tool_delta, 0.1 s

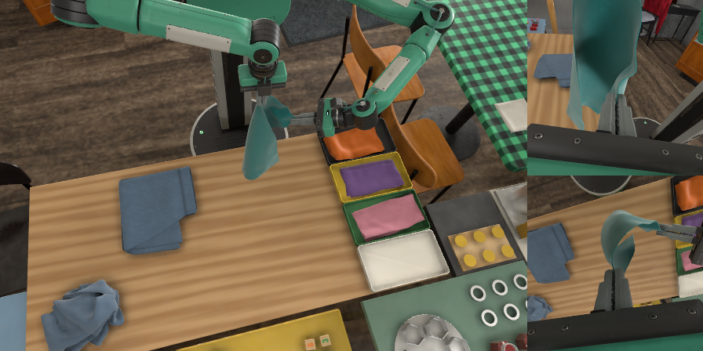R 20 788 573, 0 100 0, 99 0 15, 2. L 129 938 610, -92 38 13, 14 0 99, 2. Base. Camera 1293, 3 91 41, 100 -3 0

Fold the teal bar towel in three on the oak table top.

R504495504497501515501 L507505493505492498501
